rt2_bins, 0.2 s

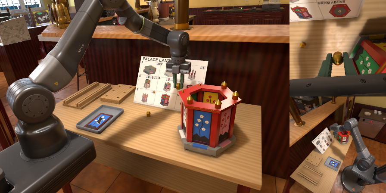R 644 -244 201, 0 0 -100, 10 -99 0, 23. Base. Camera -223 -630 610, 74 51 -44, 54 -84 -7

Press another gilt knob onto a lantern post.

0 126 100 156 128 128 128 255 128 128 128
